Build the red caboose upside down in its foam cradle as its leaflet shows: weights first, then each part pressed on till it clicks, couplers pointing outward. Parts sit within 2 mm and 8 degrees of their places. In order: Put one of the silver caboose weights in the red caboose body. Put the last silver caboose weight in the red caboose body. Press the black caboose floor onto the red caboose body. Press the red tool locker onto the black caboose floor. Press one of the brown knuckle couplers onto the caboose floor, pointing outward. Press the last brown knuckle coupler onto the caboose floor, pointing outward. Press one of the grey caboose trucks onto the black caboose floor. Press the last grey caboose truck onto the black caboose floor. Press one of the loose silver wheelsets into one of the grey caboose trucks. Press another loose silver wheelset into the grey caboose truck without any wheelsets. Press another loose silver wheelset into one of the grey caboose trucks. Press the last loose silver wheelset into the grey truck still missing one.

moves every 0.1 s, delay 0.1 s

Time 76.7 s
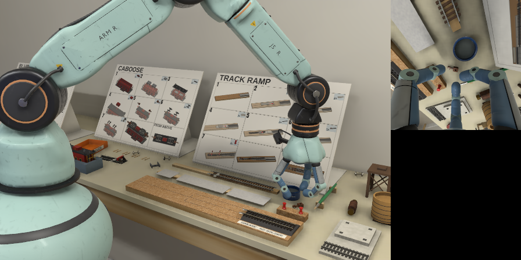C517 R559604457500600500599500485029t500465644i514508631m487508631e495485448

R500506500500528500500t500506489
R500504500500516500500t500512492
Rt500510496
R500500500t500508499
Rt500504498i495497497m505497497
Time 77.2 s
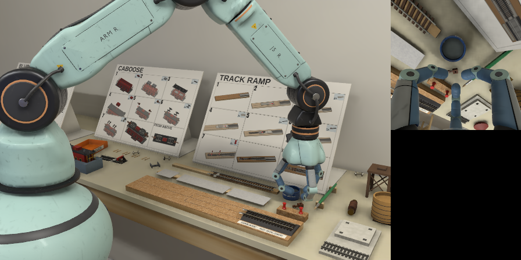C517 R559606458500600500592500460025t500478633i517510633m483510633e495485449

R500501500500501500500t500504500i498499500m501499500
R499502500500505500500t500502499i496498498m503498498
R499503500500508500500t500502501i501501501m499501501
R499505500500509500500
R498507500500509500500
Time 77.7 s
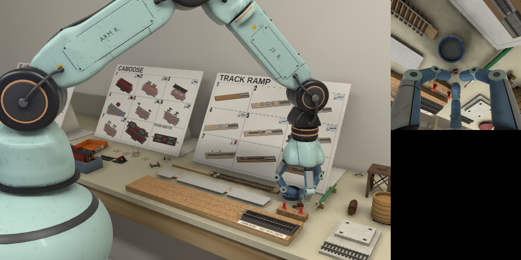C517 R559607458500600500587500451019t500482633i515509632m485509632e496486449

R498509500500506501500
R500511500
R500509500
R500506500
hold
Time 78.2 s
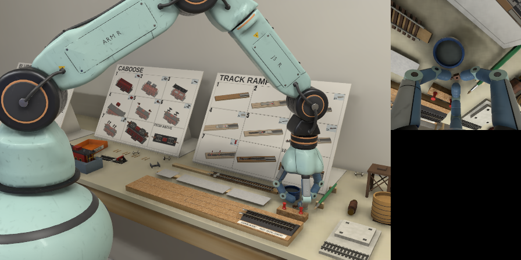C517 R559612458499600500584501446020t500482633i516509632m485509632e498489449

hold
hold
Rt500505500i496498501m504498501
hold
Rt500505500i496497500m504497500
Rt500505500i495497500m505497500
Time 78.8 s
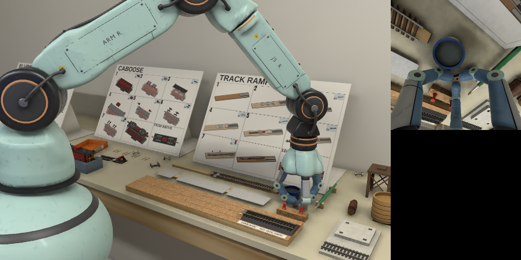C517 R559612458499600500584501446011t500487633i512507633m488507633e498489449

Rt500505500i495497500m505497500
Rt500500499i499499499m501499499
Rt500502497i496498496m504497496
Rt500503497i495497495m505497495
hold
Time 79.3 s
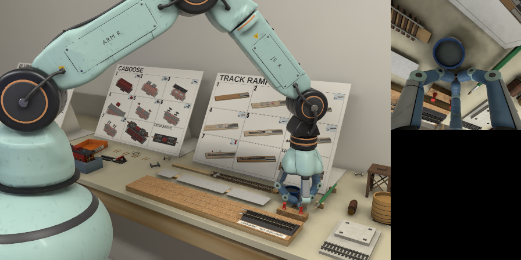C517 R559612458499600500584501446008t500488632i510506633m489506633e498489449

hold
R500497500m506497496
R499490500500498500500
R494483503500496500500
R486478507500493500500
R476478511500490500500
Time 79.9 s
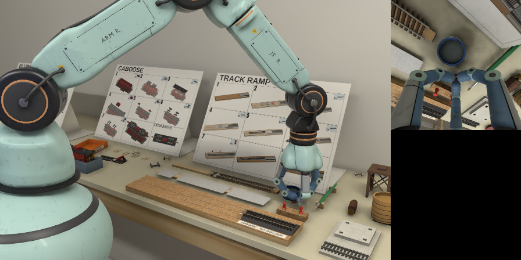C517 R557607458499600500587501450008t500488633i511505633m490506633e494483449

R466480516500487500500
R459484519500485501500
R455487520500483501500
R454490521500483501500
R453493522500482500500
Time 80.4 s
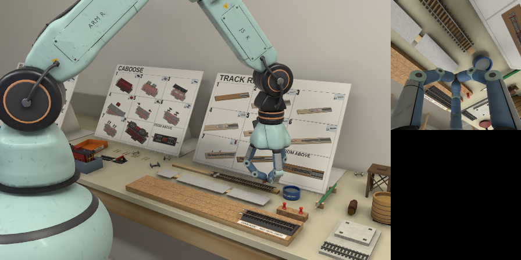C517 R536597467500600500597500476008t500488633i511505633m490506633e479469454

R453495522500481500500
R453495522500480501500i494498496m505496495
R453495522500480501500
R453495522500480501500
R453495521500479501500
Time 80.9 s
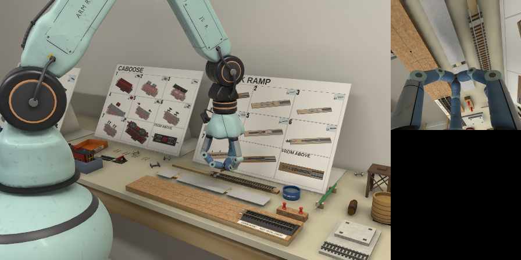C517 R510595479500600500599500512008t500488633i510506633m489506633e464460459

R454495522500479501500
R453495522500479501500
R453495522500479501500
R454495521500480501500
R454495522500479500500
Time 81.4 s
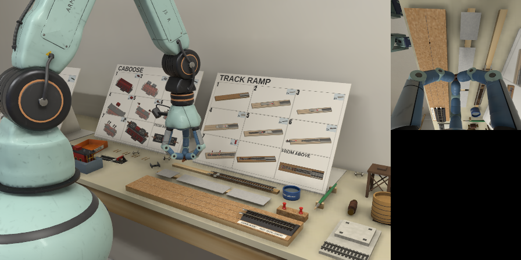C517 R484592490500600499587500550008t500488633i510506633m489506633e449454462

R453495522501479501500
R453495522501479501500
R453495522500480501500
R453495522500481501500
R453495523500480501500
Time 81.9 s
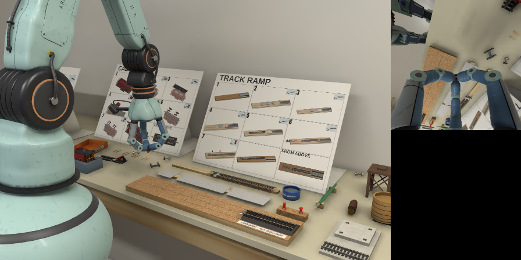C517 R458589501501600499561500579008t500488633i510506633m489506632e437451464

R454496522500481501500
R453497522501482502500
R453498522501483502500
R455501522500484501500
R457504521500486501500
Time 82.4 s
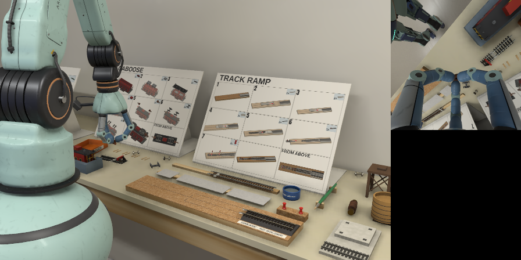C517 R433587512501600500530500595008t500488633i510506633m489506632e427451468

R463508518500488501500
R471513514500490501500
R482515509501493501500
R491515505501496501500
R497511502500498501500
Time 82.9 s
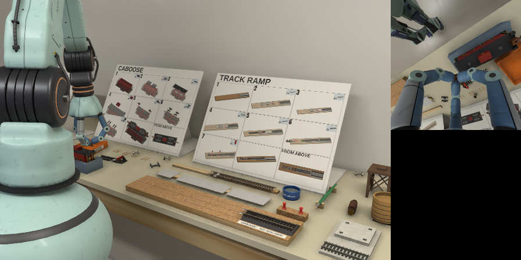C517 R417593520501600500511500599008t500488633i510506633m489506632e422455478

R499505501500499501500
hold
hold
R500500500500499500500
R501500501500494500500
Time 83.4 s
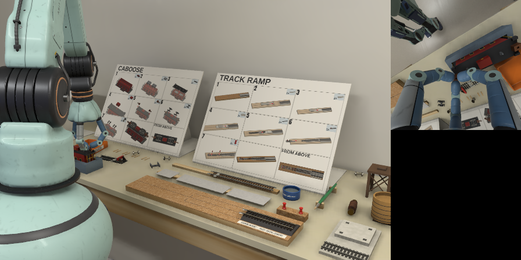C517 R416595520500600500509500600008t500488633i510506633m489506632e422456479

R501500502500490500500
R501500502500489500500
R501501501500491500500
R500502500500495500500
R500503500
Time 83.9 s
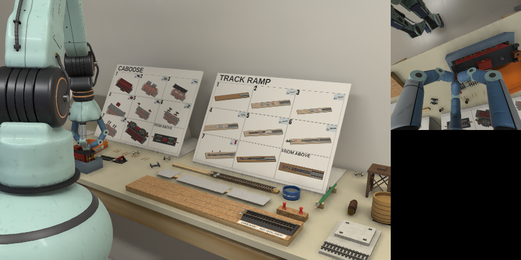C517 R417595521500600500494500600008t500488633i510506633m489506632e422457480

R500504500
R500504500
R500503500i495497496m506497496
R500503500
R500503500
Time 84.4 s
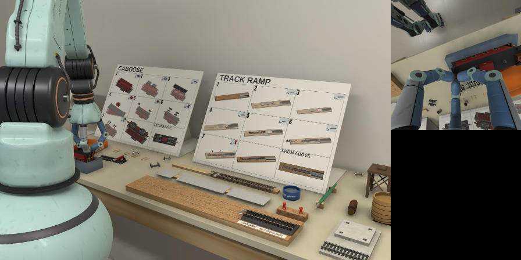C517 R417597521500600500493500600008t500488633i510506633m489506632e422458482

R500503500
R500503500
R500503500
hold
hold
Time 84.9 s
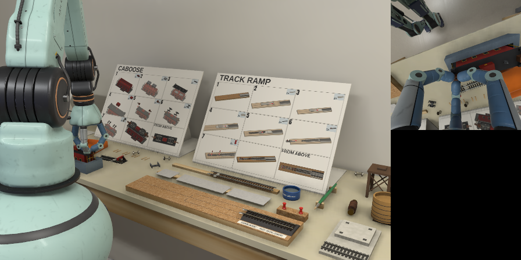C517 R417598521500600500493500600008t500488632i511506632m489506632e422458483

R500501500t500502499i497498498m503498498
R500498499500499500500t500500501i499500500m500499500
R501493499500497500500t500498500i502501500m498501500
R504488500500493500500t500495500i504502500m496502500
R516486501501484500500t500492500i507504500m493504500
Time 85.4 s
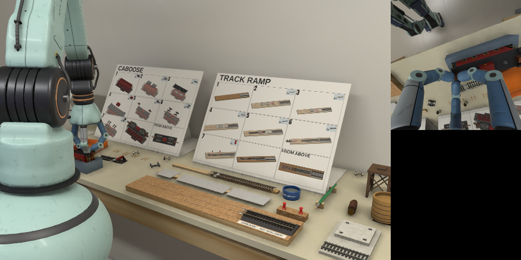C517 R417596521500600500490500599010t500487632i511506632m489507632e422456480

R528488502500473500500
R535494503500465500500
R538501504500460499500
R539504504500457499500t500499500
R538506503500457499500
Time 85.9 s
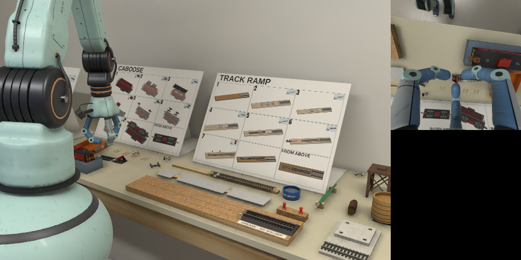C517 R434593522499600500436499577025t500480633i518510633m482510633e431456478

R538507503500457499500
R537508503500457499500
R537510503500458499500
R537513503500459499500
R532515503500465499500
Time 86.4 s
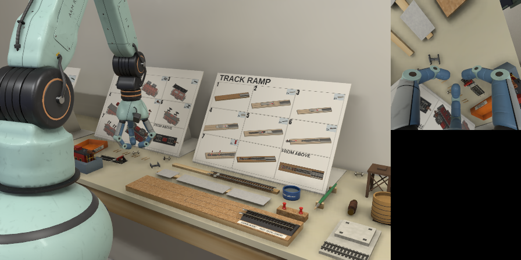C517 R454597524499600500400499506025t500479632i518510633m482510633e442461483

R526516502500471499500
R515515501500480499500
R507513500501488499500
R502507500501495499500
R500502500500499499500
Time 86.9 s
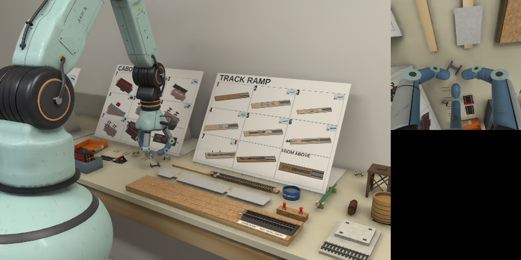C517 R464605525499600500406499466025t500479632i518510633m482510633e448467487

R500500500
hold
R500501500t500494500i505503500m495503500
R500504500t500493500i506504500m494504500
R500508501t500494500
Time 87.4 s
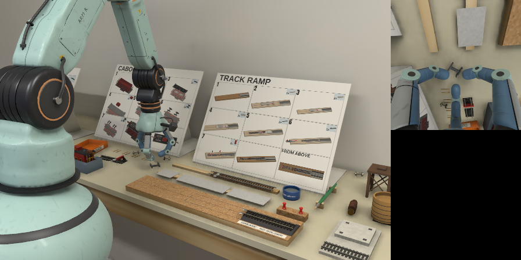C517 R464607525500600500406500466036t500474633i522513633m478513633e448467488

R500511501500499500500
R499513500
R500510500m499500500
R500507500
hold
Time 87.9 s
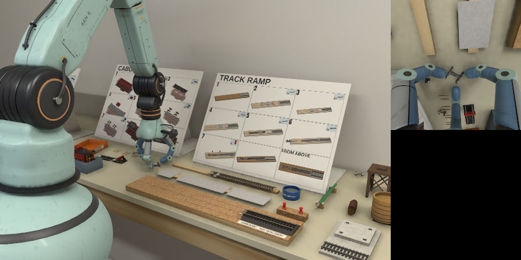C517 R464612525500600500406500465040t500472633i524514633m476514633e449471491

hold
hold
Rt500506500i495497500m505498500
hold
Rm504497500
Rt500503500i495497500m504497500
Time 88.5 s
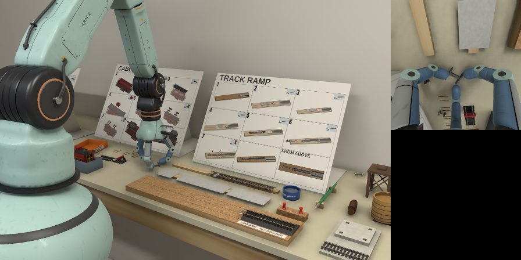C517 R464612525500600500406500465030t500477633i520511633m480512633e449471491

Ri495497500m504497500
Rt500499499i498499498m502499498
Rt500501498i495498496m505498496
hold
Rm504498498
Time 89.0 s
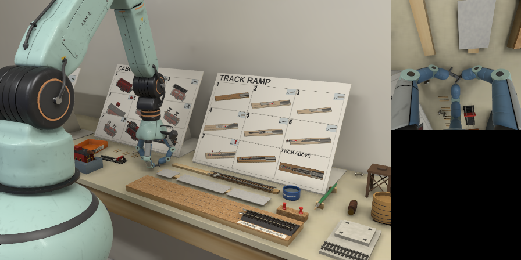C517 R464612525500600500406500465028t500477632i518510632m481511632e449471491

Rt500503499m505498498
R500497500500502500500
R499490500500505500500
R493482501500512500500i495498497
R484476502500522500500
R474475504500532501500
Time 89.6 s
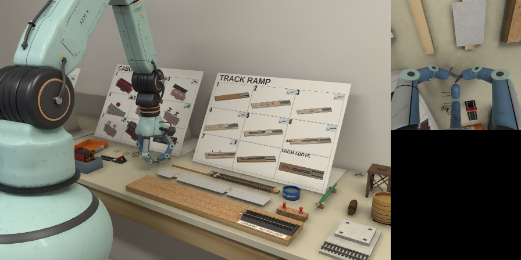C517 R462606526500600500402500479028t500477632i518510632m481511632e445466487

R466479506500538501500
R463483507500542501500
R462486506500543501500
R462488506500544501500
R462490506500544501500
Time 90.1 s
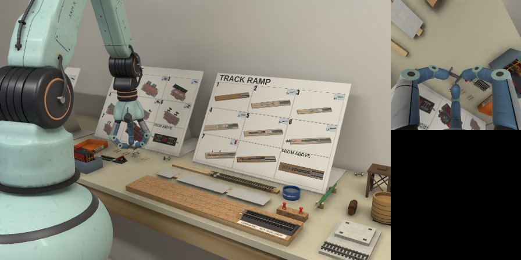C517 R443596528500600500414500551028t500477632i518510632m481511632e433459483

R463492506500544501500
R462493507500544501500
R462494507500544501500
R462495506500544501500
R460495507500543501500
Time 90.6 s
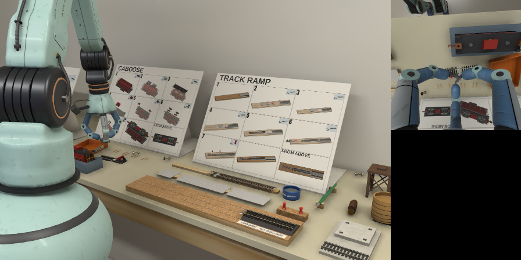C517 R422591532501600500480500598028t500477632i518510632m481511632e423458482

R458496507500542501500
R460500506500539501500
R465503506500533501500i496497498m505497497
R475506505500524501500
R485510502500515501500
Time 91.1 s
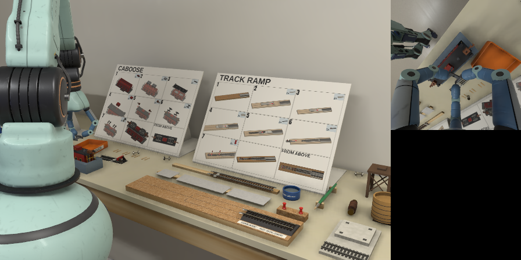C517 R401591535501600500549500587028t500477632i518510632m481511632e414460485

R494509501500508501500
R498504500
hold
hold
hold
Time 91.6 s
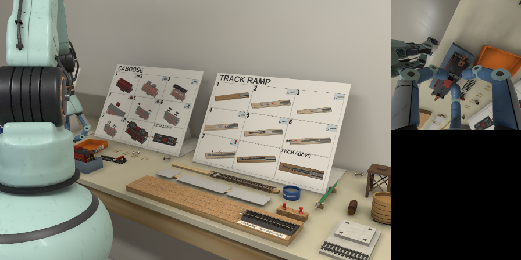C517 R399594535500600499558500582028t500477632i519510632m481511632e413461487

R500501501
R500504502
R500505502
R501504501501499500500t500503498m504496498
R501504500
R500504499500500500500
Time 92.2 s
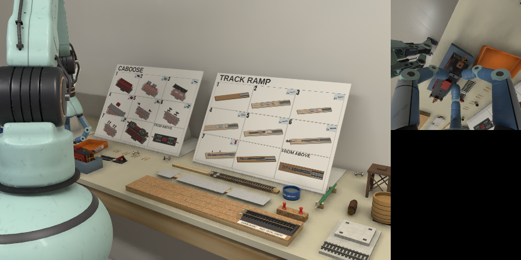C517 R399596536500600500557500582028t500477632i519510632m481510632e413462488

R500503500
R500503500
R500503500
R500503500
R500503500
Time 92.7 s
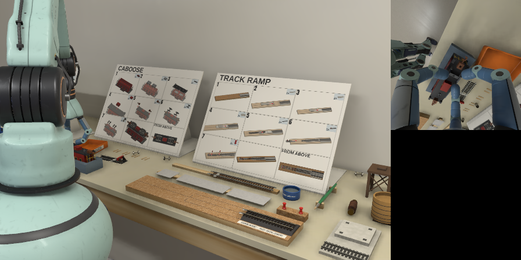C517 R399597536500600500557500582028t500477632i519510632m481510632e413463489

hold
R500500500
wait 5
Ri496498498m503497498
R500499500t500501499i498499499m501498499
R499493501t500499500i501500500m499500500
R496487503t500497500i502501500m498501500
R489487511500499500500t500495500i505503500m496503500
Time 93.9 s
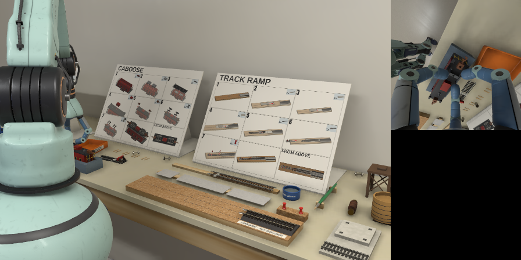C517 R398595536500600500557500582028t500476632i519509632m480510632e413462487

R480490522500498500500t500496500i505504500m496504500
R472497531500498500500m497503500
R465504537500498500500
R463509540500497500500i501501500
R464511540500497500500
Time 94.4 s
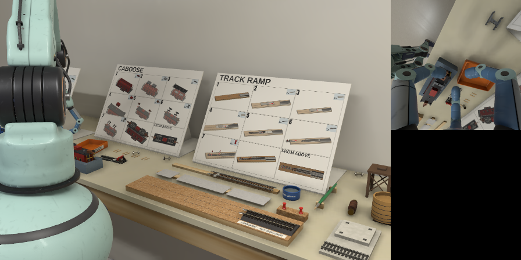C517 R384593551501600500554500584040t500471632i524513632m476514632e404470496

R466514537501497501500
R469516534501498501500
R475517528501498501500
R480518521
R488516512501499500500
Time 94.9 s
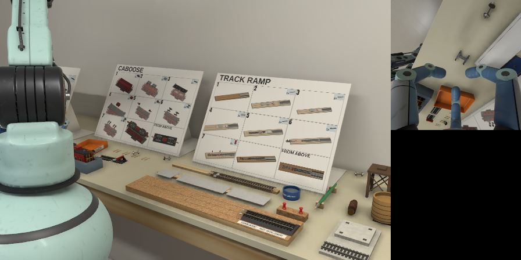C517 R368601568500600499550500586040t500471632i524514632m476514632e395486507

R495513506
R499508502
hold
hold
hold
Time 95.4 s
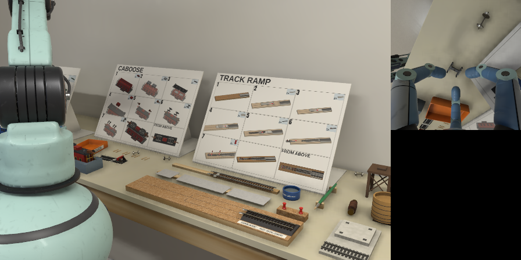C517 R365606571501600500550500587040t500471632i524514632m476514632e393489509

R500506500
R501512500499499500500
R501515500
R500513500
hold
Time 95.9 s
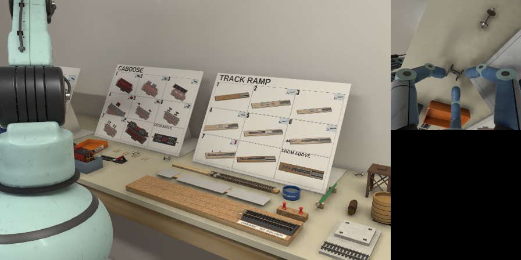C517 R365611571501600499549501587040t500471632i524514632m476514632e393493511

R500502500
hold
hold
Rt500506500i496498500m504498500
hold
Ri496498500m504498500
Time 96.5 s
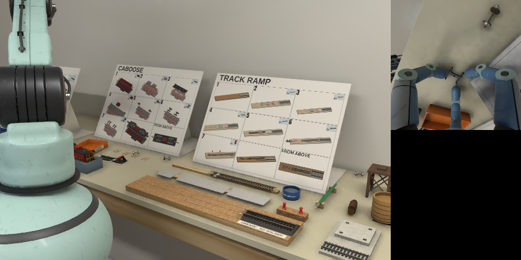C517 R365612571501600499549500587033t500476632i522512633m479513632e393493511

Rt500503500i496498500m504498500
Ri496498500m504498500
Rt500498500i499500500m504497500
Rt500500499i498499498m502499498
Rt500502499i495497497m504498497
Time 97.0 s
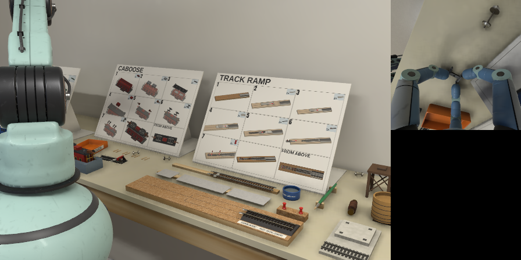C517 R365611571501600499549500587029t500477632i519511633m482510633e393493511

R500497500
R500491499t500503499i495497498m504498498
R503482497
R508475493500501500500t500504498
R515471485500502500500i494497497
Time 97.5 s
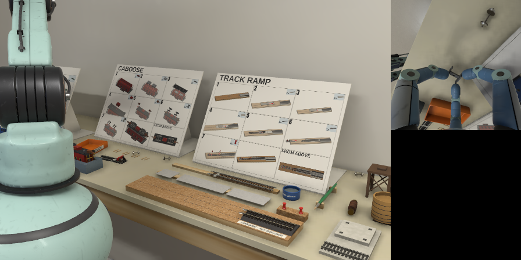C517 R367604569500600499550500587028t500477632i519511633m482510632e395487508

R524471476500502500500
R531475470500502500500m505497498
R534481466500502500500
R535486465499502500500
R537490463499503500500
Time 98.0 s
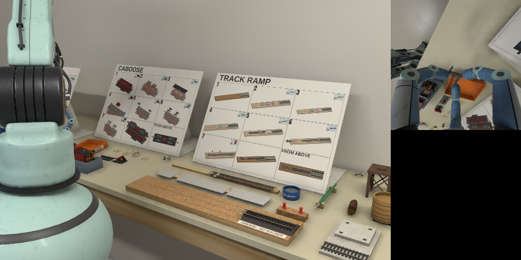C517 R384592553500600500553500585028t500477632i519511633m482510632e406469495

R537493463499503499500
R538494463499503499500
R537495464
R535498465499502500500
R530501470
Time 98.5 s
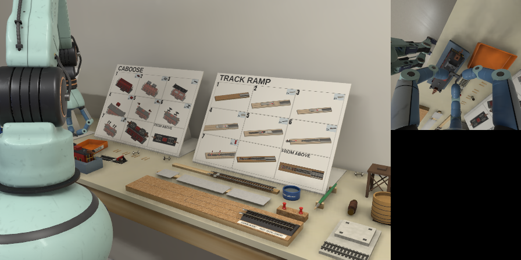C517 R404590533500600500557500582028t500477632i519511633m482510633e416458482

R525505476500502499500
R517508483
R510510490
R504509496
hold
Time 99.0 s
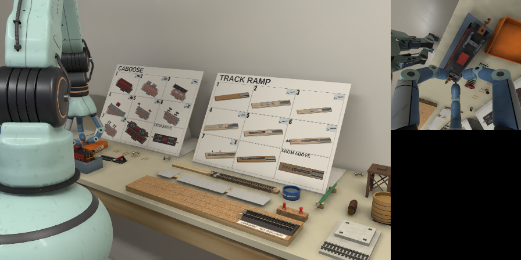C517 R412594525500600500558500581028t500477632i519511633m482510633e420457481

hold
hold
R501500500
R501502500499498500500
R501504501499497500500
R500505501
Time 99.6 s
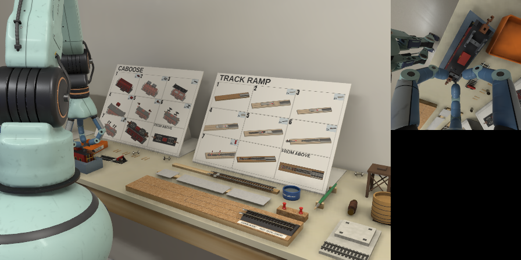C517 R413594525500600499557500582028t500477632i519511633m482510633e420458482

R500505500
R500504500
R500503500
R500503500
R500503500
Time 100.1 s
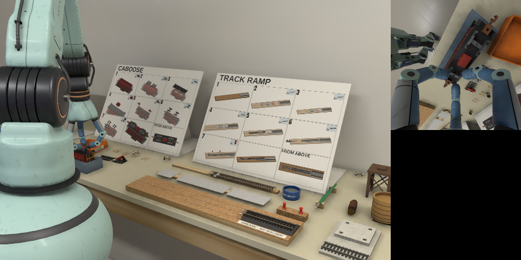C517 R413597526500600499556501583028t500477632i519511633m482510633e420459484

R500503500
R500503500
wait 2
R500501500t500502499i497498499m502498499
R501499500t500500501i499500500m501500500
R501494500500502500500t500498500i502501500m498501500
R503488500501504500500t500496500i504502500m496502500
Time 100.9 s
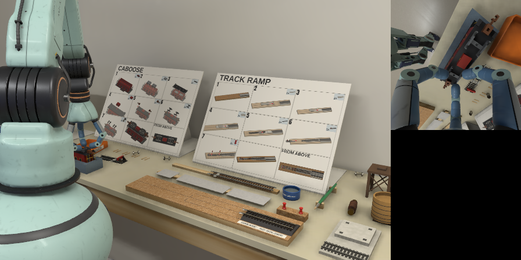C517 R413596526500600499557500582028t500476633i519511633m482510633e420458483

R513486502501510500500i504502500m495503500
R524489503500518501500
R535494505500526501500i501501500
R543498507501532501500
R545502507501536500500t500501500
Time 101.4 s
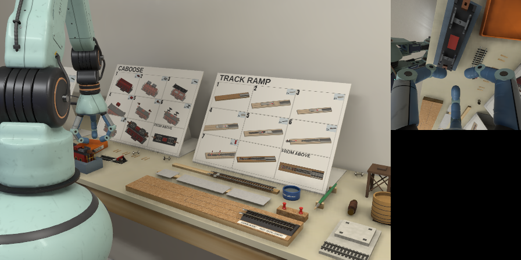C517 R425591528499600500580501560037t500473633i523513633m477513633e427457479

R546505506501538500500
R546506506501539500500
R544507506501539499500
R544509506501539499500
R543510506502538499500
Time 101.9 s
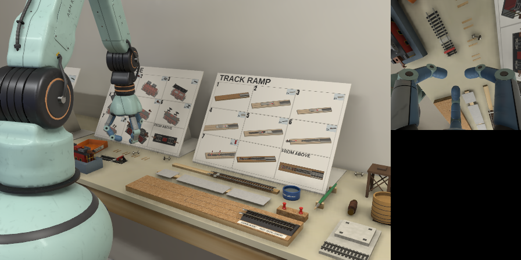C517 R449594531499600503600501491037t500474633i523513633m477513633e439461483

R541511506502534498500
R538512506501531498500
R531514505501525499500
R523515503501518499500
R513513502500511499500
